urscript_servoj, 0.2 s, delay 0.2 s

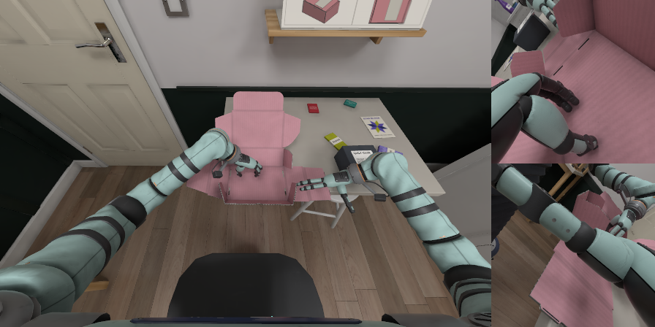R joints 14 48 -7 101 124 -97 -44, 393 -263 772, 0 20 -98, 2 98 20, 81, tips 103 2 27, 23 120 82, 4 128 85. L joints 46 22 -39 92 86 -86 -9, 459 -10 775, 0 -1 -100, -8 100 -1, 46, tips 12 -10 104, 18 -68 106, 3 -68 105. Torso joints 206. Base. Head 0 47. Camera 154 -1 1314, 55 0 -84, 0 -100 0
servoj([0.2484, 0.8353, -0.1232, 1.7643, 2.1613, -1.6882, -0.7674]) # right
rq_move(0) # right
set_thumb([0.103, 0.002, 0.027]) # right
set_index([0.023, 0.120, 0.082]) # right
set_middle([0.004, 0.128, 0.085]) # right
servoj([0.8075, 0.3796, -0.6777, 1.6079, 1.5010, -1.5072, -0.1589]) # left
rq_move(110) # left
set_thumb([0.012, -0.010, 0.104]) # left
set_index([0.018, -0.068, 0.106]) # left
set_middle([0.003, -0.068, 0.105]) # left
set_torso([0.206])
set_base([0.000, 0.000, 0.0000])
set_head([0.0022, 0.8210])

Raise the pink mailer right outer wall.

servoj([0.2503, 0.8444, -0.1191, 1.7621, 2.1654, -1.7003, -0.7622]) # right
set_thumb([0.103, 0.000, 0.026]) # right
set_index([0.023, 0.120, 0.081]) # right
servoj([0.7963, 0.3710, -0.6810, 1.5808, 1.4885, -1.4933, -0.1872]) # left
rq_move(117) # left
set_thumb([0.012, -0.014, 0.105]) # left
set_index([0.018, -0.069, 0.106]) # left
set_middle([0.003, -0.070, 0.107]) # left
set_base([0.000, 0.000, -0.0001])
set_head([0.0048, 0.8209])
